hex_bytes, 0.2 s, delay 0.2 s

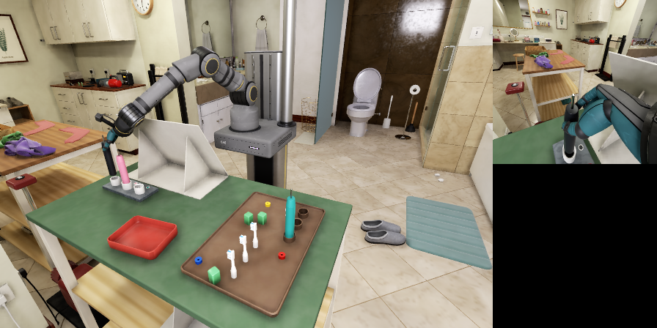R -538 335 884, -63 75 -17, -27 0 96, 11, tips 12 23 104, 13 56 105, 5 37 53. Base. Camera 507, -2 43 90, 100 4 0

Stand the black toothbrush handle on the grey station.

800800800800800800FFF800800800800800800800800800800800800
